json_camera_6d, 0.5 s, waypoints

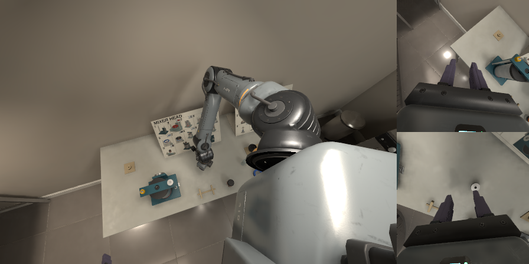R 37 203 953, 1 44 90, 54 -76 36, 48. L -346 476 552, -49 6 87, 56 -74 36, 34. Camera 1049, 0 -44 -90
{"right": {"position": [0.037, 0.203, 0.953], "rotation": [-0.845, -0.477, 0.243, 0.535, -0.762, 0.364], "gripper": 0.048}, "left": {"position": [-0.346, 0.476, 0.552], "rotation": [-0.668, -0.667, -0.329, 0.562, -0.743, 0.363], "gripper": 0.034}}

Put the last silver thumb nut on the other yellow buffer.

{"right": {"position": [0.071, 0.198, 1.007], "rotation": [-0.844, -0.479, 0.241, 0.536, -0.760, 0.368], "gripper": 0.048}, "left": {"position": [-0.346, 0.476, 0.552], "rotation": [-0.668, -0.667, -0.329, 0.562, -0.743, 0.364], "gripper": 0.034}}
